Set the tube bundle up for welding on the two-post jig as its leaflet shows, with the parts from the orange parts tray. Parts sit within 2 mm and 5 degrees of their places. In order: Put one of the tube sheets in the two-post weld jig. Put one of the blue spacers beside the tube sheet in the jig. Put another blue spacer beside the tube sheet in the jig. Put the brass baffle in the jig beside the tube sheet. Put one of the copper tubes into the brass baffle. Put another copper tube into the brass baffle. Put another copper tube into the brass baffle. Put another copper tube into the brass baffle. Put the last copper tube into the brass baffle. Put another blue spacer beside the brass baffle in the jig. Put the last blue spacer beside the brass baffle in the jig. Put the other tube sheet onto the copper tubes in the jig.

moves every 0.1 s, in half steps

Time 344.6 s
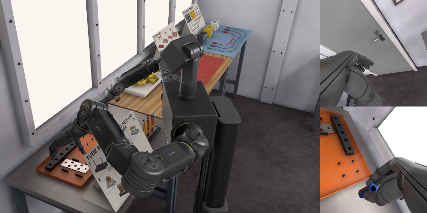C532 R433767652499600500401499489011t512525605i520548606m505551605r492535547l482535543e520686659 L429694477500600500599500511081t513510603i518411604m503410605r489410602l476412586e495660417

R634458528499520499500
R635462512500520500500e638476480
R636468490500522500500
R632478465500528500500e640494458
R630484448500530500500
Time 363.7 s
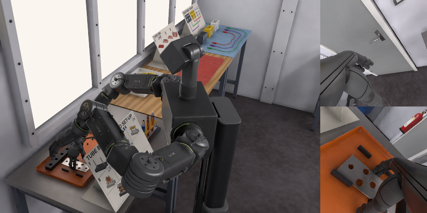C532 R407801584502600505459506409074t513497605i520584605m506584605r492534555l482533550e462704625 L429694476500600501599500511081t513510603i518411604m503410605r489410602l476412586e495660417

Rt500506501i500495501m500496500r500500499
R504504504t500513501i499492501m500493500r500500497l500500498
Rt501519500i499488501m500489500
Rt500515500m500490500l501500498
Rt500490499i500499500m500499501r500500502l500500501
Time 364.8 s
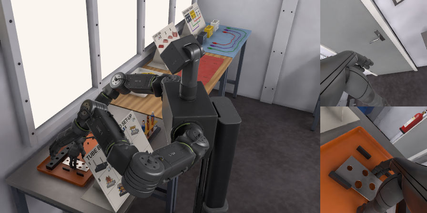C532 R407801585502600506459506409069t513499604i520581605m506580605r492534555l482533550e463704625 L429694477500600501599500511081t513510603i518411604m503410605r489410602l476412586e495660417

R503504500t500511501i499495501m500494500r500500498l500500498
Rt500517501i499492501m500491500
Rt501516500i499492501m500491500r500500497l501500498
Rt501512499i499491500m500490500l501500498
Rt500490499i500497499m500498500r499500500l501500500
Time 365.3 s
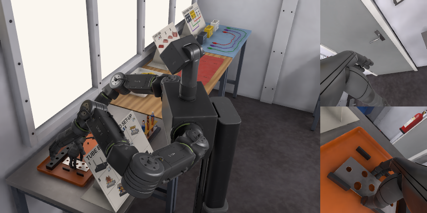C532 R407801584502600505459506409048t513515605i520577606m506576605r492534552l483533547e462704625 L429694476500600501599500511081t513510603i518411604m503410605r489410602l476412586e495660417

Rt499487499i500497499r500500502l500500502
Rt499485498m500498500
Rt500494499i500496500r500500502
Rt500499500m499496501l500500501
Rt500502500i500495500
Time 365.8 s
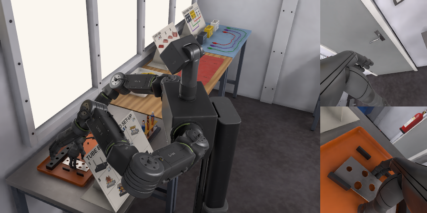C532 R407801584502600506459506409062t513502604i520577605m506577605r492534555l482533550e462704625 L429694476500600501599500511081t513510603i518411604m503410605r489410602l476412586e495660417

Rr500500501
Rt500502500i500494500m499495501
hold
Ri500494501
Rt500499500
R504502499500500500500t500494500i500501501m500502501
R506498489496498501500t500493500i500503501m500504501
R506496483490498504500i500504501m500505501
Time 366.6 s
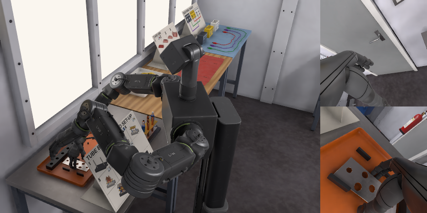C532 R407801583501600504459504409066t512499604i520578606m505578606r492534556l482533550e463705625 L429694477500600501599500511081t513510603i518411604m503410605r489410602l476412586e495660417

R503498483484498507500i500504500m500505500
R500500489483500508500
R499500493483500508500
R499504496487500507500
R500506497
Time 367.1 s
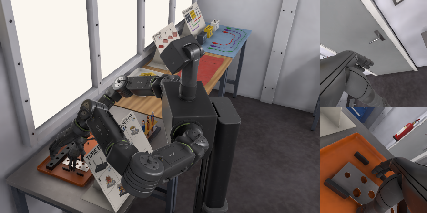C532 R407801581497600494460493409072t513497604i520581606m505582606r492534556l482533550e466709627 L429694477500600501599500511081t513510603i518411604m503410605r489410602l476412586e495660417

R500506497
hold
hold
R503506500t500502501
Rt500503501
hold
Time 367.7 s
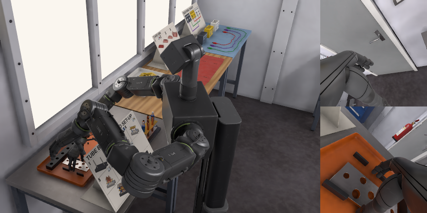C532 R406801581497600494460493409074t513495604i520581606m505582606r492534556l482533550e466710627 L429694476500600501599500511081t513510603i518411604m503410605r489410602l476412586e495660417

Rt499504501
R501504499500500500500
R500504497501500499500t499504501
R497504494t500504501
R497504491t500505501
R497502491500500500500t499506501
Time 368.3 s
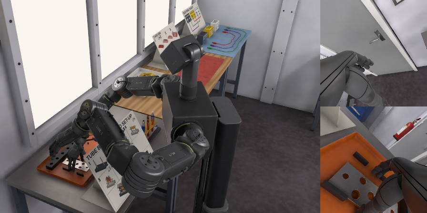C532 R406802580498600495459495409075t513494604i520581606m505582606r492534556l482533550e465710626 L429694477500600501599500511081t513510603i518411604m503410605r489410602l476412586e495660417

R497502491t499508501
R499502493
Rt499509501
R502502496t499510502
Rt499511502
hold
